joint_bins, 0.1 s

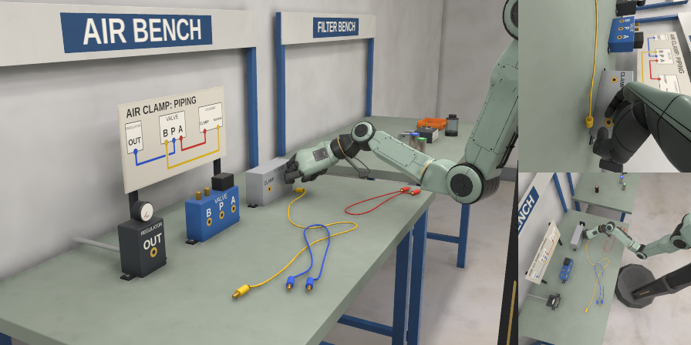R joints -31 11 96 38 -57 -103, 574 416 40, 71 32 -63, -36 93 6, 13, tips 23 34 129, 23 79 131, 7 52 89, -14 48 80. Torso joints 625. Base. Camera -975 743 500, 96 -13 -26, -14 -99 -2

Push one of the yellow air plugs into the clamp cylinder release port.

131 129 122 139 126 110 28 128 128 128 128 128 128 128 128 128 128 128 128 128 128 128 128
